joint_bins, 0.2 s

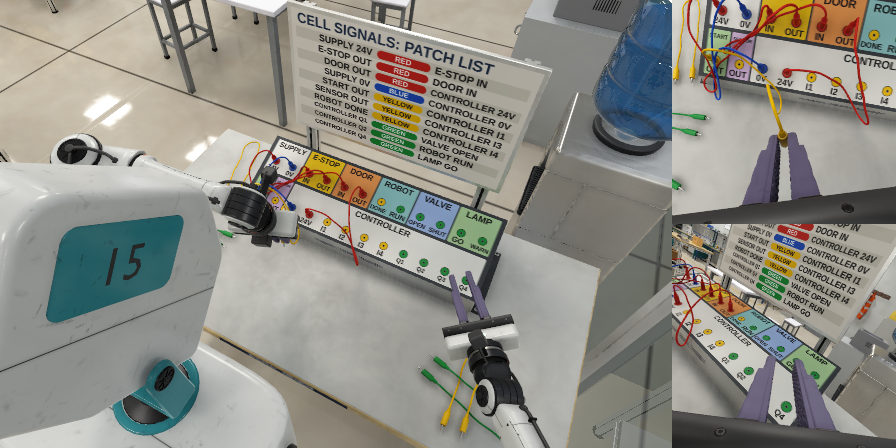R joints 89 82 -114 113 94 13 149, 571 -282 172, 85 49 -17, 52 -80 29, 23. L joints 108 31 -99 114 78 -86 -77, 490 113 172, 43 9 -90, 32 -94 7, 11. Torso joints 341. Base. Camera 15 -272 981, 55 29 -79, 47 -88 0

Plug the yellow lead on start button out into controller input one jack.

128 128 128 128 128 128 128 46 130 111 116 134 86 120 158 0 128 128 128 128
